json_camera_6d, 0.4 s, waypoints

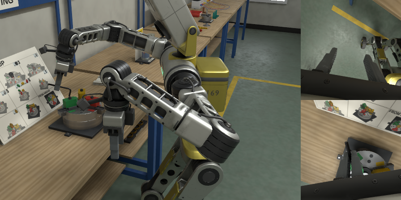R -376 -53 1361, -31 88 36, -17 -42 89, 5. L -89 127 908, -2 90 43, 10 -42 90, 62. Base. Camera 725, 2 -90 -43
{"right": {"position": [-0.376, -0.053, 1.361], "rotation": [-0.935, -0.211, -0.284, -0.175, -0.423, 0.889], "gripper": 0.005}, "left": {"position": [-0.089, 0.127, 0.908], "rotation": [-0.995, -0.064, 0.078, 0.098, -0.422, 0.901], "gripper": 0.062}, "base": [0.000, 0.000, 0.000]}

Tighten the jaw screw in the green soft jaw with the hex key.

{"right": {"position": [-0.377, -0.049, 1.360], "rotation": [-0.931, -0.200, -0.305, -0.200, -0.421, 0.885], "gripper": 0.000}, "left": {"position": [-0.089, 0.127, 0.908], "rotation": [-0.995, -0.064, 0.079, 0.098, -0.421, 0.901], "gripper": 0.062}, "base": [0.000, 0.000, 0.000]}
